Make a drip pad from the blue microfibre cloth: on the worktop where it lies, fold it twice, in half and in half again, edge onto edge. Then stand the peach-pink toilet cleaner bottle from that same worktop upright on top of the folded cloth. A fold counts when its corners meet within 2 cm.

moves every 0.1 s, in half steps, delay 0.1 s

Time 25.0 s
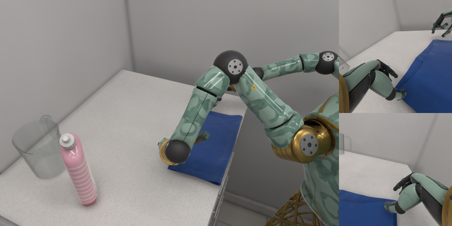C539 R531639440452583472429482568023t513515604i513564605m506536563e623593429 L502640376533591524568495427022t513485605i513436606m506463562e535565371

R534438462538470494500 L522466552495526507500
R542452457542464496500 L524484558495530507500
R540460456542464498500 L522492556494530505500
R537466454542464502500 L522494554494528505500
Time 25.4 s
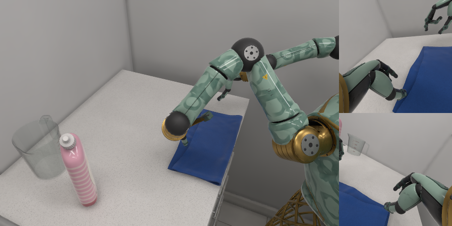C539 R538627433459591488415467541023t513515604i513564605m506536563e629580428 L506635388533594513551494414022t513485605i513436606m506463562e542563378

R539470454541462504500 L522496554497528506500
R540474460537460506500 L524496556497528506500
R539480466535458506500 L524496556497528506500
R535486470533456507500 L526498558497530508500
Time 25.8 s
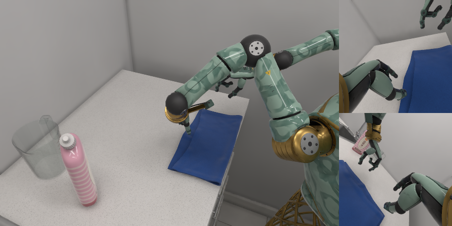C539 R545621425457590503410457503023t513515604i513564605m506536563e637574429 L511634401530595502532492406022t513485605i513436606m506463562e548564384

R532492477531454507500 L526500558497532508500
R527502485529452505500 L527502562497532508500
R521512494526452503500 L527504566499534508500
R518520500526452499500 L527506570499536510500
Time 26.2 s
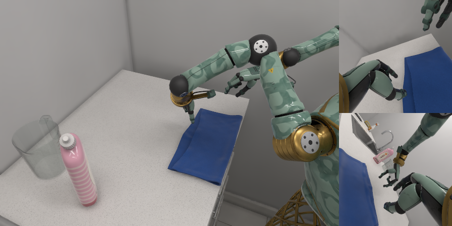C539 R550620422451587507418457462023t513515604i513564605m506536563e640570427 L516635414523597493508491401022t513485605i513436606m506463562e553567390

R517530508526450497500 L530508571499536510500
R512540517526450495500e457520492 L532512573499538510500
R508548523525452493500 L532514575499538512500
R506548523523456494500 L530514571501536512500
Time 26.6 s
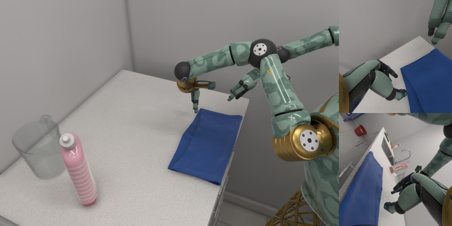C539 R552629426452588506438471427023t513515604i513564605m506536563e632573425 L522638431512598485479488403022t513485605i513436606m506463562e557573396

R508544521522460496500 L529512563503534510500
R508536517520468500500 L526510552503528508500
R507528511514476501500 L520506536503520506500
R506514503508488501500 L512502517502510504500
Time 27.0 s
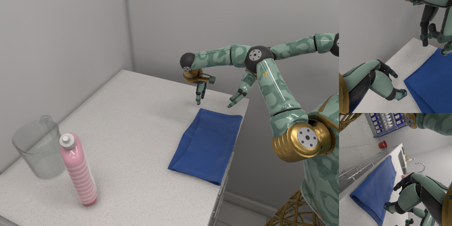C539 R553637431452588506459483410023t513515604i513564605m506536563e626582427 L527640443502599484460487409022t513485605i513436606m506463562e557579400

hold
L504498496502500500500
hold
R508504497500500498500 L506504495
